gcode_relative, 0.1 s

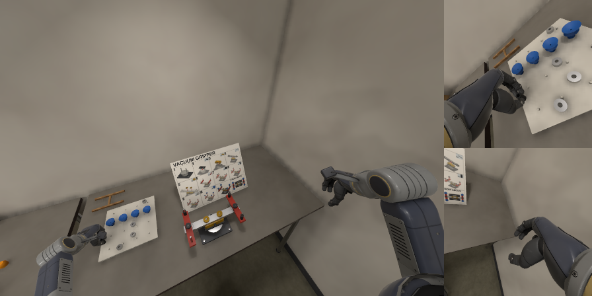R 393 -390 369, 0 0 -100, 92 -39 0, 44, tips 15 18 124, 24 76 125, 6 76 125, -10 40 66, -22 39 59. L 438 538 38, 0 0 -100, -94 -34 0, 7, tips 15 -36 124, 24 -58 126, 6 -59 125, -10 -41 58, -21 -41 53. Base. Camera 119 -5 805, 79 -5 -61, -7 -100 0

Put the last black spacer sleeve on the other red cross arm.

T1 G91 G1 X0.0 Y0.0 Z0.0 A0.0 B0.0 C0.0 S44.2
T2 G91 G1 X0.1 Y0.4 Z-0.2 A0.0 B0.0 C0.0 S0.0
T2 M100 (thumb) -0.3 -1.1 -0.4
T2 M100 (index) 0.0 1.0 -0.1
T2 M100 (middle) 0.1 1.4 -0.4
T2 M100 (ring) -0.9 -0.7 -1.3
T2 M100 (little) -0.2 -0.5 -0.9
